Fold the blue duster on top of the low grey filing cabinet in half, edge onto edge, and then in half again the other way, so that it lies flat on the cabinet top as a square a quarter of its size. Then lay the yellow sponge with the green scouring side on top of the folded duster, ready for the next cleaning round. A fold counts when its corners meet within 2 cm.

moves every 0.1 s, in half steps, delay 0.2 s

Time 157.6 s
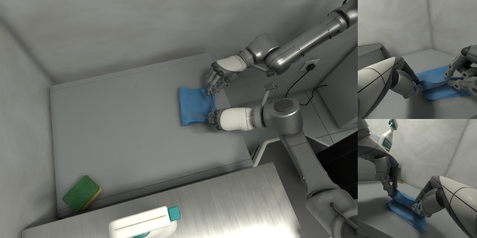C566 R526691359451575456424438479000t517544634i518557635m507548568r489547560e646635410 L528691336465587535593527526000t517457634i518442635m507452568r488453560e584623243

R502498500t503529486 Lt503471486
Rt503529486 Lt503471486
Rt503529486 Lt503471486
Rt503529486 Lt503471486
Rt503529486 L500498500t503471486
Rt503529486 Lt503471486
Rt503529486 Lt503471486
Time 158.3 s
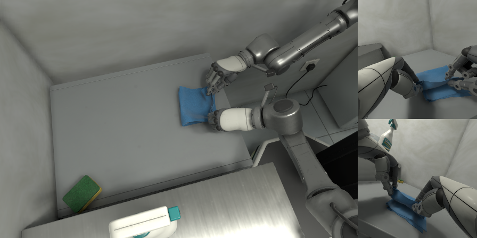C566 R526691359451575456424439479000t517544634i518557635m507548568r489547560e646635410 L528691336465587536593527526000t517457634i518442635m507452568r488453560e584624243

Rt503529486 Lt503471486
Rt503529486 Lt503471486
Rt503529486 L502498498t503471486
Rt503529486 Lt503471486
Rt503529486 Lt503471486
Rt503529486 Lt503471486
Rt503529486 Lt503471486
Rt503529486 Lt503471486
Rt503529486 Lt503471486
Rt503529486 Lt503471486
Rt503529486 Lt503471486
Rt503529486 Lt503471486
Rt503529486 Lt503471486
Rt503529486 Lt503471486
Rt503529486 Lt503471486
Rt503529486 Lt503471486
Rt503529486 Lt503471486
Rt503529486 Lt503471486
Rt503529486 Lt503471486
Rt503529486 Lt503471486
Rt503529486 Lt503471486
Rt503529486 Lt503471486
Rt503529486 Lt503471486
Rt503529486 Lt503471486
Rt503529486 Lt503471486
Rt503529486 Lt503471486
Rt503529486 Lt503471486
Rt503529486 Lt503471486
Rt503529486 Lt503471486
Rt503529486 Lt503471486
Rt503529486 Lt503471486
Rt503529486 Lt503471486
Rt503529486 Lt503471486
Rt503529486 Lt503471486
Rt503529486 Lt503471486
Rt503529486 Lt503471486
Rt503529486 Lt503471486
Rt503529486 Lt503471486
Rt503529486 Lt503471486
Rt503529486 Lt503471486
Rt503529486 Lt503471486
Rt503529486 Lt503471486
Rt503529486 Lt503471486
Rt503529486 Lt503471486
Rt503529486 Lt503471486
Rt503529486 Lt503471486
R504502498500500502500t503529486 L504500500499500506500t503471486
R508510501500500504500t503529486 L510506503496500518500t503471486e529526514
R512516503500500504500t503529486 L515512506493500525500t503471486e546540520
R513518506500500504500t503529486 L518512504493500527500t503471486e549540524
R510514503500500504500t503529486 L516510504495500522500t503471486e538530521
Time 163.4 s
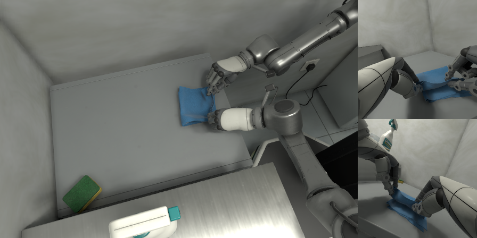C566 R527692359450575456425437479000t517544634i518557635m507548568r489547560e646635410 L528691336460585534591533525000t517457634i518442635m507452568r488453560e586626245

R506506501t503529486 L510506503499500512500t503471486e521514513
Rt503529486 Lt503471486
Rt503529486 Lt503471486
Rt503529486 Lt503471486
Rt503529486 Lt503471486
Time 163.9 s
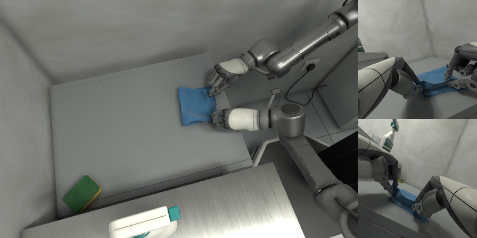C566 R529695360448573456426436480000t517544634i518557635m507548568r489547560e646635410 L530693337447579531585547523000t517457634i518442635m507452568r488453560e594632249

Rt503527487i506472486m500500501r500499501 Lt503471486
R500496498t501516494i503484493m500499505r500498504 Lt503471486
R498496498t500502499i501498499m500497507r500499507 Lt503471486
R498496498t499492500i499507500m500499510r500498508 Lt503471486
R500494498t499496500i499504500r500498507 Lt503471486
R500494498t499493500i499507500 Lt503471486
R506496501t499493500i499507500m500500502 Lt503471486
